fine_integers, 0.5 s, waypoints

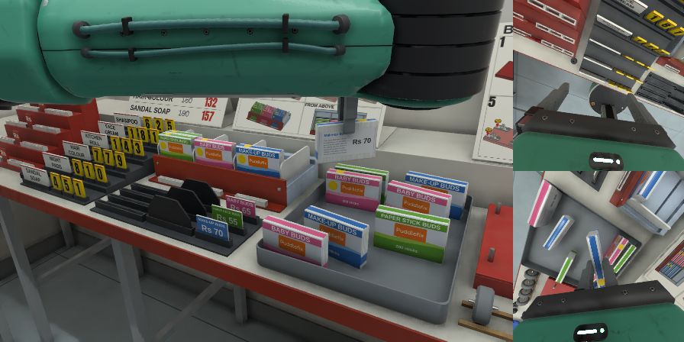R 516 -550 1029, 5 2 -100, 89 46 5, 18. L 557 248 1102, 0 0 -100, 0 -100 0, 110. Base. Camera -194 -627 1226, 87 32 -38, 33 -94 -5
51592,-54990,102886,16107,26578,626,1780,55747,24830,110168,-31404,-7,35,11000,0,0,0

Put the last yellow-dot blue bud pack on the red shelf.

55591,-48625,102959,4459,30783,1580,1480,55715,24871,110179,-31409,-14,12,11000,1,13,1
